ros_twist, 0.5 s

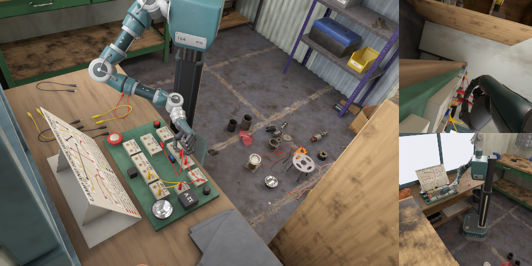R 493 94 852, 91 -12 -40, 15 99 4, 0, tips 18 36 106, 20 56 107, 6 45 63, -10 43 56, -22 42 51. Base. Camera 1211 182 1791, -67 -3 -74, -19 97 14

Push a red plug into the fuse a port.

twist: {linear: {x: 0.000, y: 0.003, z: 0.000}, angular: {x: 0.00, y: 0.00, z: 0.00}}
gripper: {position: 0.000}
thumb: {thumb_x: 0.000, thumb_y: 0.000, thumb_z: 0.000}
index: {index_x: 0.000, index_y: 0.000, index_z: 0.000}
middle: {middle_x: 0.000, middle_y: 0.000, middle_z: 0.000}
ring: {ring_x: 0.000, ring_y: 0.000, ring_z: 0.000}
little: {little_x: 0.000, little_y: 0.000, little_z: 0.000}
cmd_vel: {linear: {x: 0.000, y: 0.000}, angular: {z: 0.000}}
